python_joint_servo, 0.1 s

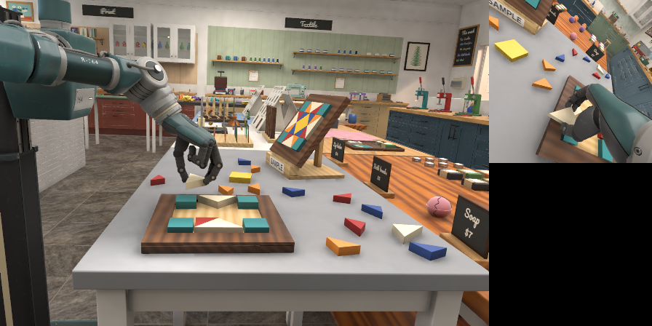R joints 96 85 -105 136 51 -63 64, 429 -255 66, 0 0 -100, 100 -3 0, 30, tips 15 24 124, 24 69 126, 6 69 125, -10 42 56, -22 42 51. Torso joints 660. Base. Camera 472 -978 261, 8 97 -22, 100 -7 5
arm.servo_j([1.683, 1.477, -1.838, 2.379, 0.891, -1.108, 1.109])
arm.gripper.move(0.030)
arm.move_thumb(0.015, 0.024, 0.124)
arm.move_index(0.024, 0.069, 0.126)
arm.move_middle(0.006, 0.069, 0.125)
arm.move_ring(-0.010, 0.042, 0.056)
arm.move_little(-0.022, 0.042, 0.051)
torso.move(0.660)
base.move(0.000, 0.000, 0.000)

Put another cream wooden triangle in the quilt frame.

arm.servo_j([1.671, 1.605, -1.807, 2.319, 0.924, -1.096, 1.052])
arm.gripper.move(0.015)
arm.move_thumb(0.015, 0.035, 0.122)
arm.move_index(0.023, 0.063, 0.124)
arm.move_middle(0.006, 0.063, 0.123)
arm.move_ring(-0.011, 0.042, 0.056)
